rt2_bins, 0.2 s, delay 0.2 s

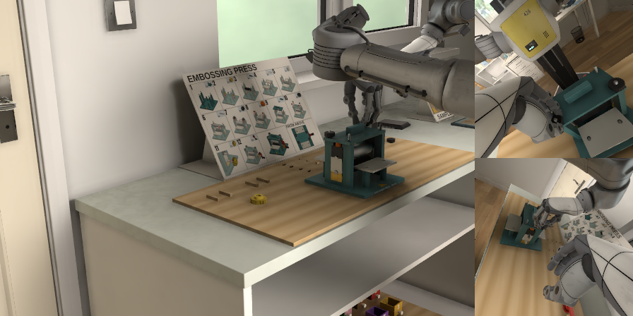R 566 -253 957, 0 0 -100, 50 86 0, 28, tips 15 29 134, 26 73 135, 7 73 135, -11 43 71. L 586 -49 911, 0 0 -100, 100 3 0, 10, tips 16 -36 135, 26 -62 135, 7 -63 135, -11 -44 67. Base. Camera -283 1229 1281, 69 -67 -29, -70 -71 -3

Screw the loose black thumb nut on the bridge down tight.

0 139 118 115 128 128 155 158 128 127 128 128 128 128 128 128 128 128 128 128 128 128 128 128 128 128 226 128 130 128 129 126 128 128 126 128 128 128 129 128 128 128
